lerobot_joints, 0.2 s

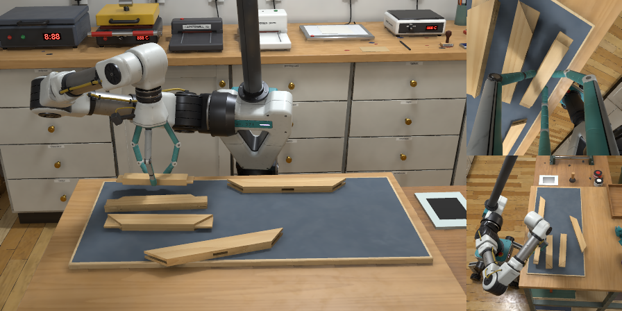R joints 146 58 -84 114 -63 111 57, 484 -211 53, 0 0 -100, -100 -7 0, 36, tips 0 -26 199, 20 13 199, -19 13 199. Torso joints 57. Camera 1639 150 692, -89 -13 -44, -14 99 -1
{"j1.pos": 145.9, "j2.pos": 58.2, "j3.pos": -84.4, "j4.pos": 113.8, "j5.pos": -62.9, "j6.pos": 110.6, "j7.pos": 57.3, "grip.pos": 20, "thumb_x.pos": 0.0, "thumb_y.pos": -25.9, "thumb_z.pos": 199.0, "index_x.pos": 19.5, "index_y.pos": 12.6, "index_z.pos": 198.7, "middle_x.pos": -19.4, "middle_y.pos": 13.0, "middle_z.pos": 198.5, "t1.pos": 56.9}

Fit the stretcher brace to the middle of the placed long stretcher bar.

{"j1.pos": 147.1, "j2.pos": 57.4, "j3.pos": -84.4, "j4.pos": 112.3, "j5.pos": -62.0, "j6.pos": 111.6, "j7.pos": 57.1, "grip.pos": 12, "thumb_x.pos": 0.0, "thumb_y.pos": -18.9, "thumb_z.pos": 197.9, "index_x.pos": 17.1, "index_y.pos": 7.0, "index_z.pos": 197.6, "middle_x.pos": -17.4, "middle_y.pos": 7.0, "middle_z.pos": 197.5, "t1.pos": 57.8}
